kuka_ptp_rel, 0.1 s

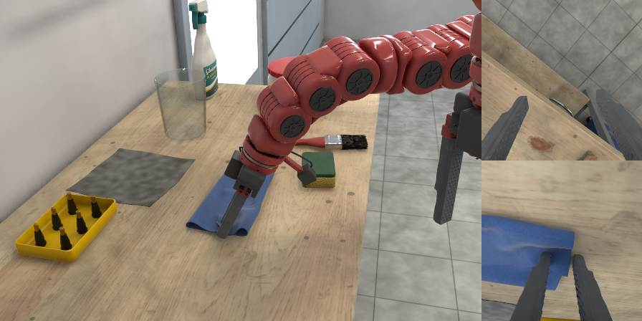R joints -13 24 13 5 -3 -23 30, 785 -313 17, 34 -26 -90, 64 77 2, 26. L joints 16 35 -15 2 8 -37 16, 707 97 222, 0 0 -100, 0 100 0, 80. Torso joints 753. Camera 1096 342 529, -41 -78 -47, -87 49 -4

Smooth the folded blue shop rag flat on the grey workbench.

R: PTP_REL {A1 -0.01, A2 0.16, A3 -0.02, A4 -0.23, A5 -0.40, A6 0.12, A7 0.42}
R: GRIP(19.0)
